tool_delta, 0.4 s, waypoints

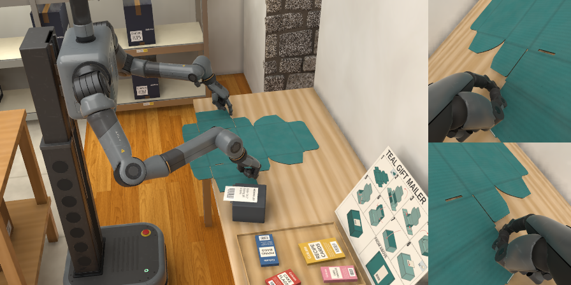R 80 1202 1465, -13 99 -7, 85 15 50, 0, tips 36 78 95, 30 111 121, 6 40 65, -13 38 59. L -18 1200 1972, -17 99 4, -97 -17 15, 0, tips 35 -77 95, 30 -110 120, 6 -40 65, -13 -37 59. Base. Camera 2021, -2 57 82, 100 3 0

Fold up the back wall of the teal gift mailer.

R524449509502501504500t500500500i500497501m500500501r500500500 L508535508498500504500t500499499i500503502m500500501r500501501 B500500500
